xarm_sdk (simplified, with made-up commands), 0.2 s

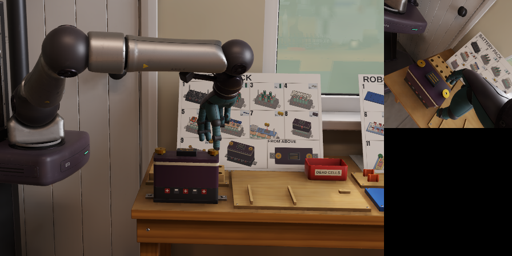R 509 -2 145, 0 0 -100, -47 88 0, 72, tips 15 3 125, 24 89 126, 6 91 125, -10 41 66, -21 39 60. Base. Camera 734 -1326 475, -20 96 -22, 98 20 1
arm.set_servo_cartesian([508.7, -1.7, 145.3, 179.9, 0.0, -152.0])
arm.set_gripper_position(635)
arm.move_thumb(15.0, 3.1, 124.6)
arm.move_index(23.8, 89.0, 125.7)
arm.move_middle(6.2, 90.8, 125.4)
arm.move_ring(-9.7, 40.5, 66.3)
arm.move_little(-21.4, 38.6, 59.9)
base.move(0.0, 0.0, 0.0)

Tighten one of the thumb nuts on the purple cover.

arm.set_servo_cartesian([509.3, 2.3, 144.7, 179.9, 0.0, -145.5])
arm.set_gripper_position(459)
arm.move_thumb(15.0, 15.1, 124.6)
arm.move_index(23.8, 79.0, 125.7)
arm.move_middle(6.2, 78.8, 125.4)
arm.move_ring(-9.7, 40.6, 66.3)
arm.move_little(-21.2, 38.6, 60.0)
base.move(0.0, -0.1, 0.0)
